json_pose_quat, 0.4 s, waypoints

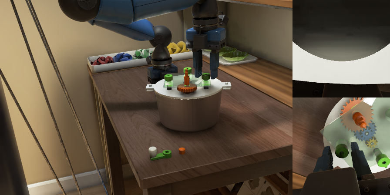R 494 -141 165, 0 0 -100, -69 73 0, 36. L 431 74 15, 0 -1 -100, -100 -1 0, 28. Base. Camera 129 -961 447, 21 91 -36, 96 -25 -8
{"right": {"position": [0.494, -0.141, 0.165], "rotation": [0.001, -0.370, 0.929, 0.000], "gripper": 0.036}, "left": {"position": [0.431, 0.074, 0.015], "rotation": [0.002, 0.711, -0.703, 0.003], "gripper": 0.028}, "base": [0.000, 0.000, 0.000]}

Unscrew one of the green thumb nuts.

{"right": {"position": [0.493, -0.141, 0.165], "gripper": 0.000}, "left": {"rotation": [0.003, 0.711, -0.703, 0.002]}}
